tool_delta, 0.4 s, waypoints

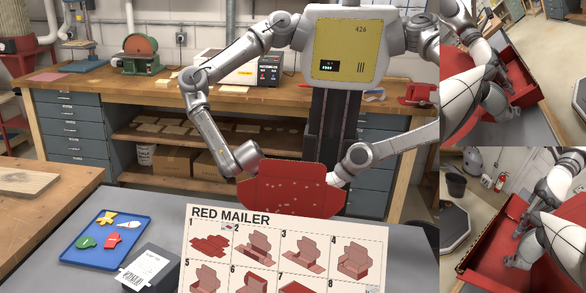R 194 710 979, -1 100 0, 97 1 -24, 29, tips 14 21 134, 17 84 134, 7 47 79, -11 43 71. L 309 685 959, 3 100 -1, 99 -3 -17, 17, tips 15 -27 134, 17 -73 134, 7 -47 70, -11 -46 62. Base. Camera 1568, 0 43 90, 100 1 0

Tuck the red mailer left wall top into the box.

R500496511501500500503t500497500i500500501m500500500r500500500 L499500501501501500490t500491498i501507499m500500501r500501500 B500500500
